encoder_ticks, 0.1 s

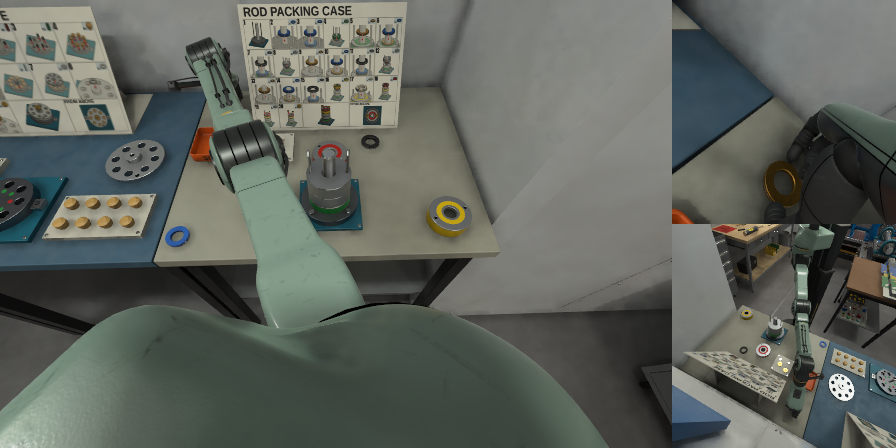R joints -59 72 22 -9 -59 15, 531 738 5, 0 0 -100, 69 72 0, 35, tips 20 19 135, 21 93 136, 8 53 90, -13 48 80. Torso joints 465. Base. Head 34 58. Camera 86 38 581, 44 30 -85, 56 -83 0
1376,2872,2299,1945,1382,2220,35,20,19,135,21,93,136,8,53,90,-13,48,80,465,0,0,2048,2438,2707

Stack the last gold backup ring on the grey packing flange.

1375,2873,2289,1944,1388,2221,35,20,19,135,21,93,135,7,53,90,-13,48,80,465,0,0,2048,2436,2707
